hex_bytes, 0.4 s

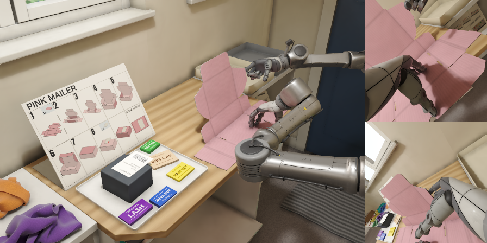R 287 625 1380, -60 26 -76, -73 21 65, 69, tips 9 -10 133, 17 103 136, 6 47 80, -11 43 71. L 337 771 1205, 2 100 -3, 67 -4 -74, 104, tips 9 10 133, 25 -112 135, 6 -116 135, -11 -114 132. Base. Camera 1591, 0 52 85, 100 0 0

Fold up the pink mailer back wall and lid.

7BA6577F07F68026B65A08008008008037F48028008008008008008008008008008008008001AF8008008008008008007FD81E7FC800800800800800800
